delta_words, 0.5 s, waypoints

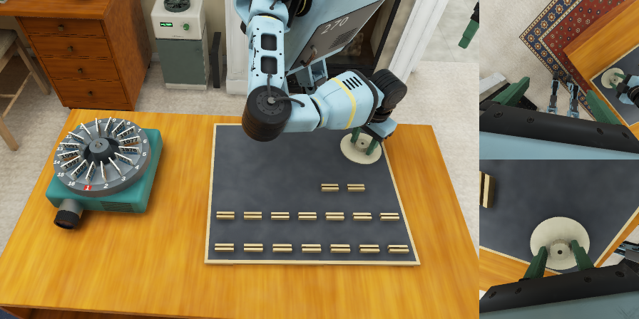R 347 787 651, 0 100 0, -60 0 80, 47. L 605 534 802, 0 100 0, -83 0 -56, 110. Base. Camera 818, 0 80 60, 100 0 0

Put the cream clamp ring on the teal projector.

R right 1 down 2 away 2 tipaway 0 close 11 B500500500
